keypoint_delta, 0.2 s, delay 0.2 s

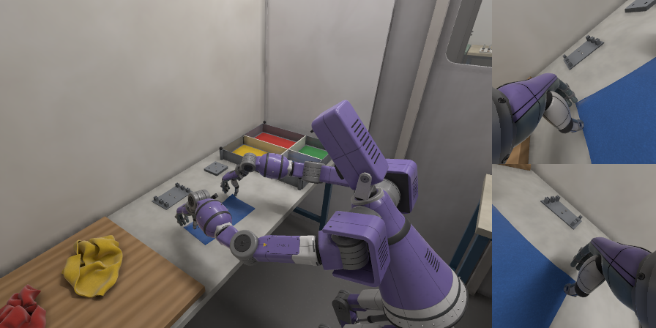R -99 915 1223, 1 100 0, -87 0 50, 40, tips 15 19 125, 21 74 125, 4 75 125, -13 75 122. L -265 914 999, 0 100 0, 76 0 -65, 40, tips 14 -20 124, 21 -74 125, 4 -74 125, -13 -75 122. Base. Camera 1760, -1 52 85, 100 2 0

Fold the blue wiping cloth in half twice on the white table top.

R505496501501501498493500502t500500500i500501500m500500500 L504499503497501502503501496t500500500i500500499m500500500r500500500
